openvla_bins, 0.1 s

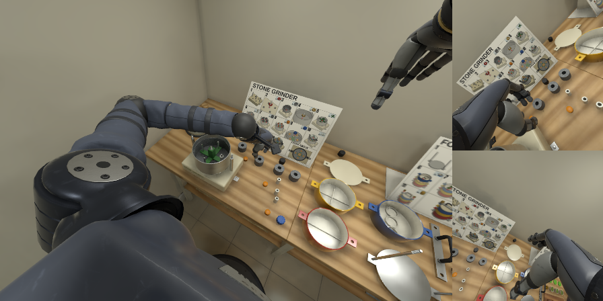R 319 -123 341, 0 62 78, 64 -60 48, 96, tips 15 -12 123, 21 106 124, 4 106 125, -13 107 122, -28 104 102. L 131 7 653, 0 62 78, -71 55 -44, 31, tips 15 -24 124, 24 -70 125, 6 -70 126, -10 -40 66, -21 -39 60. Base. Head 40 52. Camera 708, 0 -62 -78

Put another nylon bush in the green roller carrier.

128 128 128 128 128 128 255 128 128 128 128 128 128 128 128 128 128 128 128 128 128 128 138 136 132 128 133 132 83 128 128 128 128 128 128 128 128 128 128 128 128 128 128 128 128 128 128 128 128
